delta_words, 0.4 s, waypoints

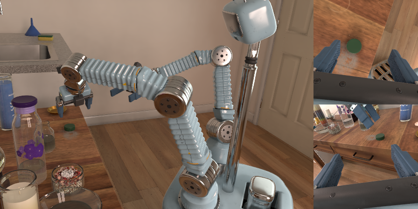R -119 428 1155, -59 17 -79, -80 4 60, 94. L -278 435 1001, -19 84 51, 83 -14 54, 94. Camera 1303, 2 37 93, 100 -6 0

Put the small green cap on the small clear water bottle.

R left 28 down 5 near 41 tipaway 1 ccw 1 tipleft 1 L left 21 down 16 away 5 tipnear 14 ccw 8 tipright 1
